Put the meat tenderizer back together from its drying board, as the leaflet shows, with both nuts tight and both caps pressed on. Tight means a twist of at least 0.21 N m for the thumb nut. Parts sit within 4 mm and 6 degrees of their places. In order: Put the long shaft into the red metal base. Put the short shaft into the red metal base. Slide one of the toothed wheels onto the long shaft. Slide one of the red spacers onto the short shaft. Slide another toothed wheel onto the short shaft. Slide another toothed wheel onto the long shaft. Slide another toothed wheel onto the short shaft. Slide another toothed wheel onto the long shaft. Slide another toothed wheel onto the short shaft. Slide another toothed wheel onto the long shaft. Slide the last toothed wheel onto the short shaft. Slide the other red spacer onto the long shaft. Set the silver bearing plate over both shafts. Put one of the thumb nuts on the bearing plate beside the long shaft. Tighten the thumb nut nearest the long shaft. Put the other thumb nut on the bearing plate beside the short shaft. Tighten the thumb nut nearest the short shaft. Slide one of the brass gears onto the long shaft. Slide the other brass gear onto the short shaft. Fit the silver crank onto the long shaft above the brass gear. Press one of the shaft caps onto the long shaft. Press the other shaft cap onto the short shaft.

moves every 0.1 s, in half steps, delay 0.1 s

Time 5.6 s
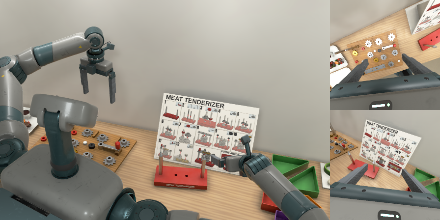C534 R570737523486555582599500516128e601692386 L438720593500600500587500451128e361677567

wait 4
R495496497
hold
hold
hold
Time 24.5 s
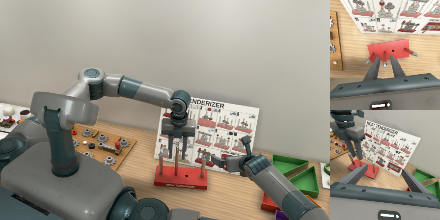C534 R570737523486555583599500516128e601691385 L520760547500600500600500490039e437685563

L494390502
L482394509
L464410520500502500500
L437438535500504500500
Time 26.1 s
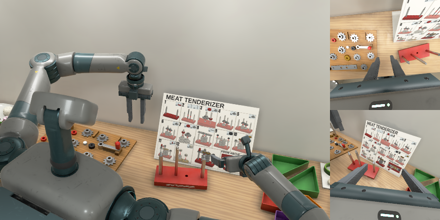C534 R570737523486555583599500516128e601691385 L476737575500600500598500479039e392675572

L382500571500508500500
L380496571500508500500
L383494573500508500500
L387496574500508500500e420508486
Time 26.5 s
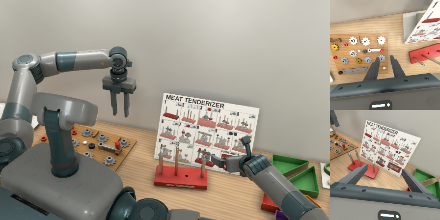C534 R570737523486555583599500516128e601692385 L459737587500600500597500475039e375677571

L391498573501508502500
L390498569501508502500
L391496564502508501500
L391494564502508499500
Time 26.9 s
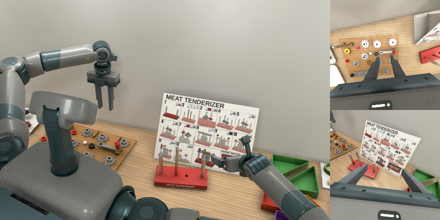C534 R570737523486555583599500516128e601691385 L441737598500600499595500470039e363678568

L391494566502508499500
L390496569500508500500
L392498570501508502500
L391498573501508502500
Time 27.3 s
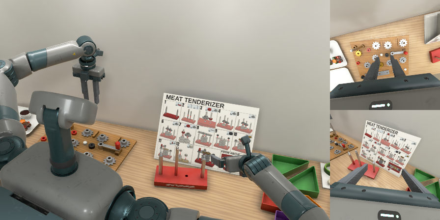C534 R569737523486555583599500516128e601691385 L424736609501600500594499466039e353680565

L391498573502508501500e472500487
L389498571502508501500
L391502566502508501500
L403512557
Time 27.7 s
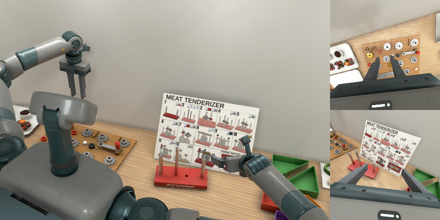C534 R569737523486555583599500516128e601692385 L408736621500600500592500462039e347681563

L420528548500506500500
L443548534
L464566522
L482580511
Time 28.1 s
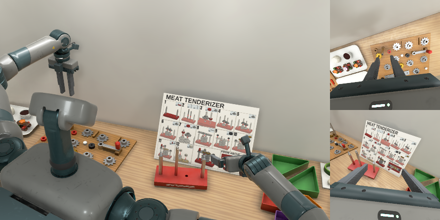C534 R569737523486555583599500516128e601692385 L394740629501600499591499459039e344683562

L490586503
L496588499
L497586497
L499580496
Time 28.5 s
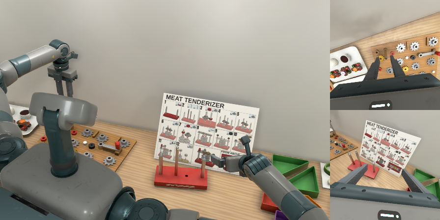C534 R569737523486555583599500516128e601692385 L392753631500600499591500458039e343688562

L499570496e503522503
L501552496
L501536496
L499520496
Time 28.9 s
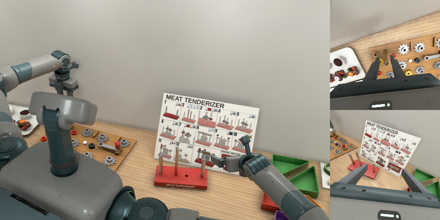C534 R569737523486555583599500516128e601691385 L392765630500600500591500458039e342692562

hold
hold
hold
hold
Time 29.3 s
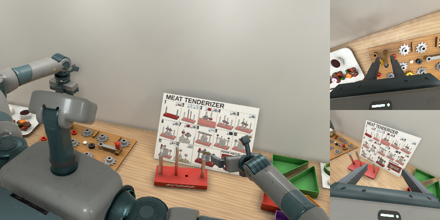C534 R569737523486555583599500516128e601691385 L392767630500600500591500458039e342693561

hold
L501498498
L503498497
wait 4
L503496497
L508496498502502501500
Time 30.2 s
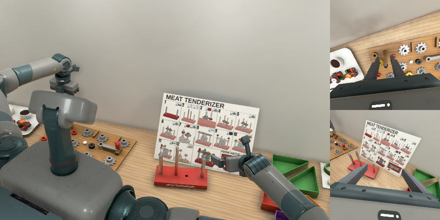C534 R569737523486555583599500516128e601691385 L392767630500600500591500458039e342693562

hold
hold
hold
hold
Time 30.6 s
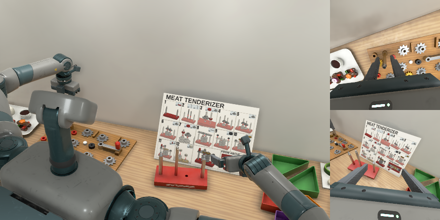C534 R569737523486555583599500516128e601691385 L393767630500600501591501458039e343693562

L499498498500500500460
hold
hold
hold
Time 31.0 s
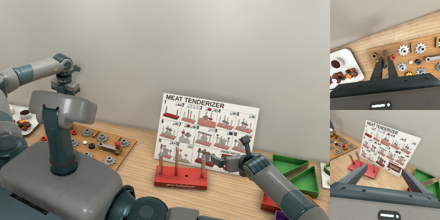C534 R569737523486555583599500516128e601691385 L393767630500600501591501457012e343693562

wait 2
L501494498
L501488498
L503476497
L503462497499498498500
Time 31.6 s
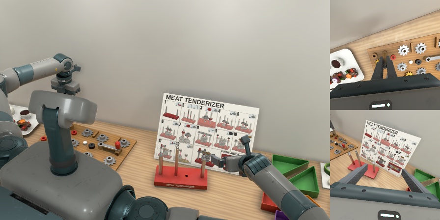C534 R569737523486555583599500516128e601691385 L393767630499600501591501457011e343693562

L504444499
L504430499
L505412497
L501396496
